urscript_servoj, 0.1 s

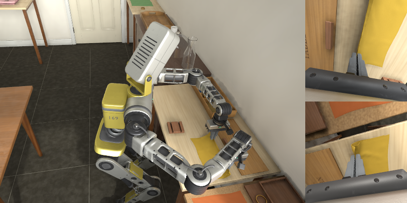R joints 87 41 -85 87 88 -93 -56, 499 -206 45, -1 0 -100, -98 -22 1, 2. L joints 91 7 -91 78 91 -90 -6, 459 -27 47, -1 0 -100, -97 -22 1, 2. Torso joints 281. Base. Camera 101 -802 936, 1 76 -65, 100 4 6
servoj([1.5154, 0.7090, -1.4904, 1.5230, 1.5313, -1.6213, -0.9793]) # right
rq_move(250) # right
servoj([1.5841, 0.1233, -1.5829, 1.3642, 1.5913, -1.5658, -0.1050]) # left
rq_move(251) # left
set_torso([0.281])
set_base([0.000, 0.000, 0.0000])

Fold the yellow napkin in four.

servoj([1.4841, 0.6702, -1.5034, 1.4519, 1.4989, -1.5758, -1.0117]) # right
rq_move(181) # right
servoj([1.5541, 0.1199, -1.6087, 1.3073, 1.5668, -1.5234, -0.1575]) # left
rq_move(181) # left
set_base([0.000, 0.000, 0.0004])
